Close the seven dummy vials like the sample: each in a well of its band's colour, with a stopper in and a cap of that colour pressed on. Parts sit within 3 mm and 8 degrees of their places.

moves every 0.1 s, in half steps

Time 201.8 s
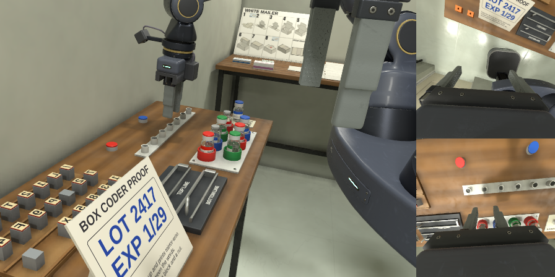C523 R484566443494600501527501596035e544455458 L529520326500600499504501600110e603439315

R418500485502500506500
R416500484
R417500481502500506500
R420502484
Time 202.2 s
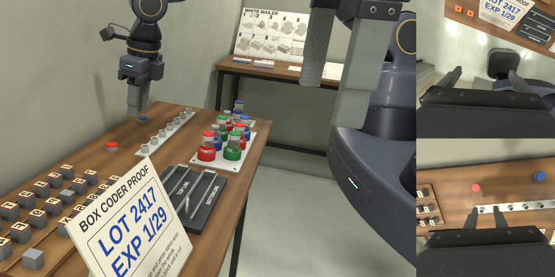C523 R465566439491600502527500596035e535465454 L529520326500600499504501600110e603439315

R436516488501500504500
R452534492499500504500
R476548497
R496550501501500502500
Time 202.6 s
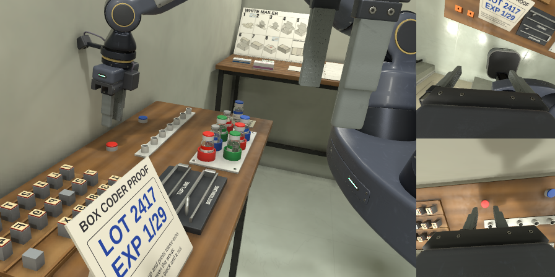C523 R455573437489599502527501596035e527475451 L529520326500600499504501600110e603439315

R502548501
R502544499
R502536499
R502528501
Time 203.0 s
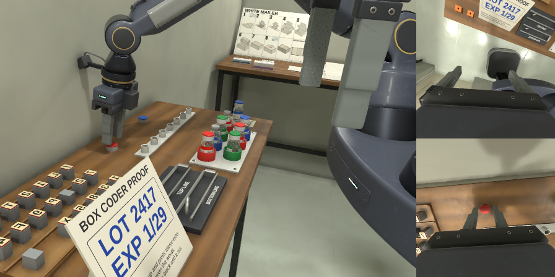C523 R454583437489599502527501596035e525480450 L529520326500600499504501600110e603439315

R502522501
R502514499
R502506499
hold
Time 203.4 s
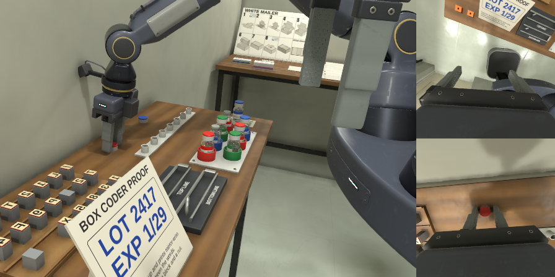C523 R455586437489599502527501596035e524482449 L529520326500600499504501600110e603439315

hold
R502498501500500500492
hold
hold
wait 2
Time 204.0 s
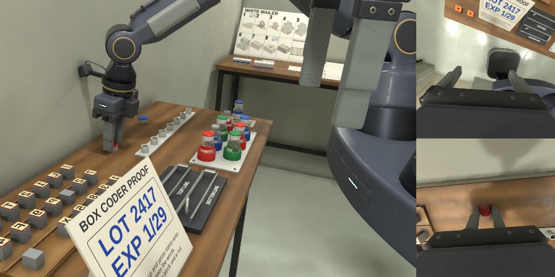C523 R455586437489599503527500596027e524482449 L529520326500600499504501600110e603439315

R502498499500500500492
hold
hold
hold
R501500502500500500492
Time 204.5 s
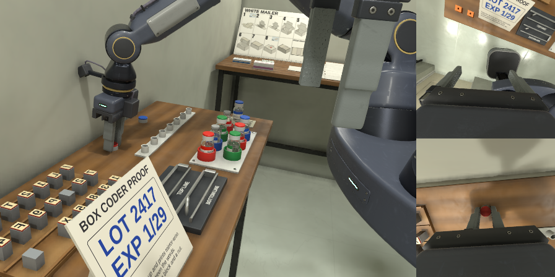C523 R455586437489599503527500596024e524482449 L529520326500600499504501600110e603439315

hold
hold
R502488501
R502474501
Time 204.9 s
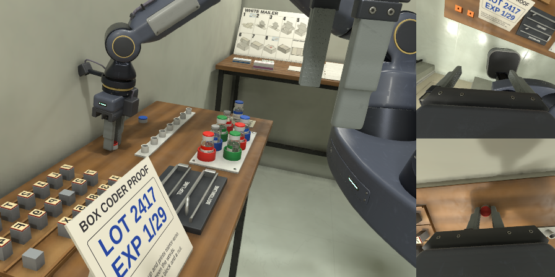C523 R455585437489599503527500596024e524482449 L529520326500600499504501600110e603439315

R502462499
R502452499
R502440499
R506432500
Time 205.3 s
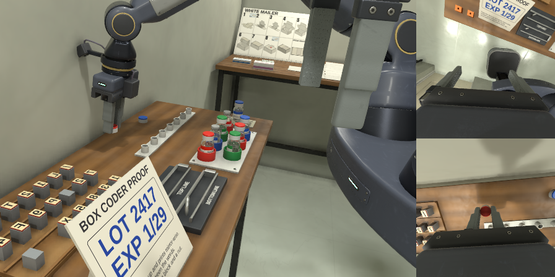C523 R455573437489599503527500596024e527476450 L529520326500600499504501600110e603439315

R527444513
R548462527
R565482541
R573496547
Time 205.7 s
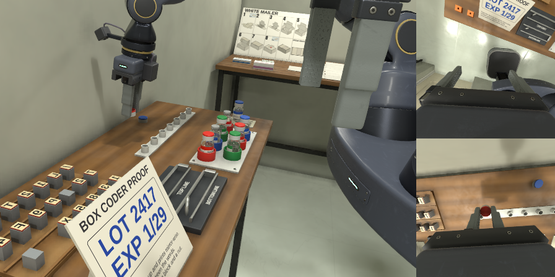C523 R466567443489599503527500596024e534465454 L529520326500600499504501600110e603439315

R577500548
R579498547
R581498547
R578500545e545466539
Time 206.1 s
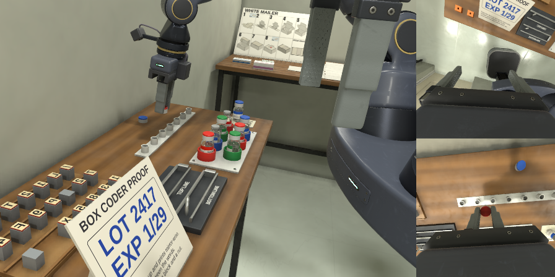C523 R482567453489599503527501596024e544456461 L529520326500600499504501600110e603439315

R577498548
R577496548
R576496544
R572498543
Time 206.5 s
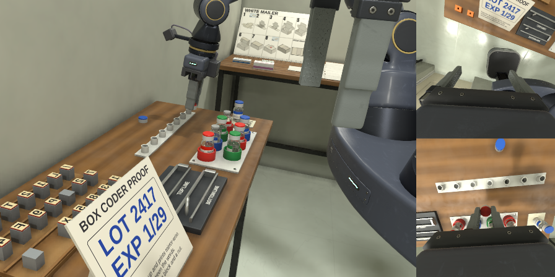C523 R499566463489599502527501596024e555449468 L529520326500600499504501600110e603439315

R567498540
R565498537
R560498534
R553498530
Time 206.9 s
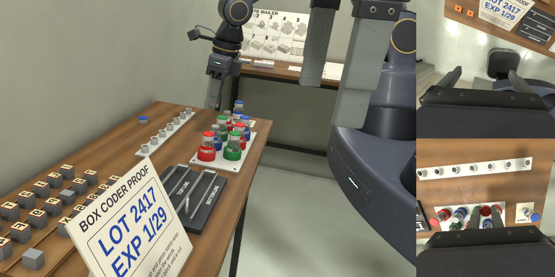C523 R512566471489599503527501596024e564445473 L529520326500600499504501600110e603439315

R547498525
R540502521
R532508515
R522512510
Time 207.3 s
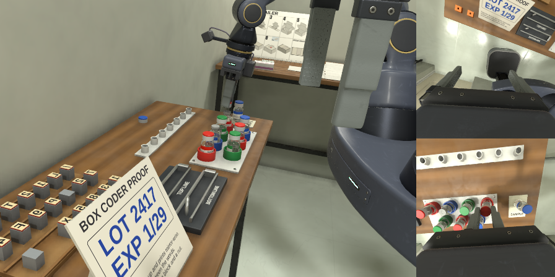C523 R520567475489599503527501596024e569444475 L529520326500600499504501600110e603439315

R510514505
R505514503
R502508499
hold
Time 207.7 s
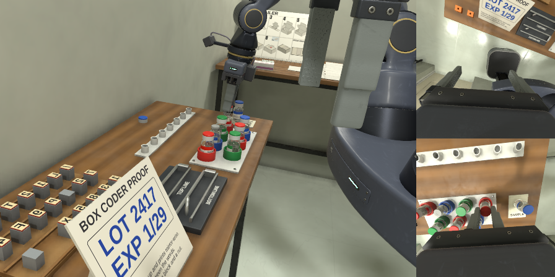C523 R520570475489599503527500596024e567444475 L529520326500600499504501600110e603439315

hold
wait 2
R500500500
R500502500
hold
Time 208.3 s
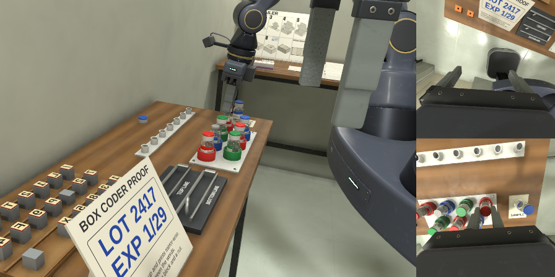C523 R520570475489599503527500596024e567445475 L529520326500600499504501600110e603439315

R500502500
R502504499
hold
R502502499
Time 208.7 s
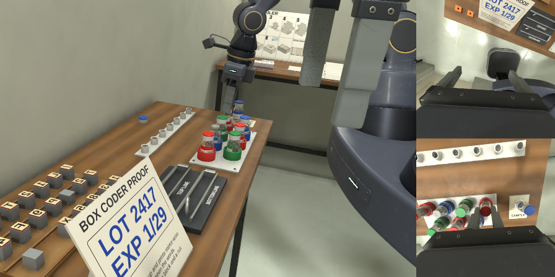C523 R520571475489599503527500596024e566445475 L529520326500600499504501600110e603439315

R502504499
hold
R502502501
hold
